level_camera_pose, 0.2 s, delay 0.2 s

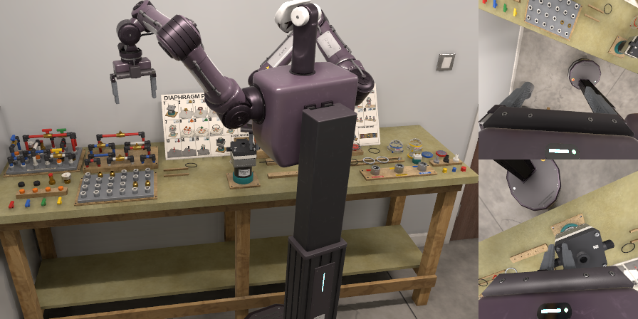R 66 880 1693, 0 100 0, -99 0 15, 14. L -334 567 1439, 0 100 0, 91 0 41, 110. Base. Camera 1064, 0 49 87, 100 0 0
R517720673500600500401500515014 L416642610500600500591500541110 B500500500

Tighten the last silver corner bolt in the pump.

R517720673500600500403500477000
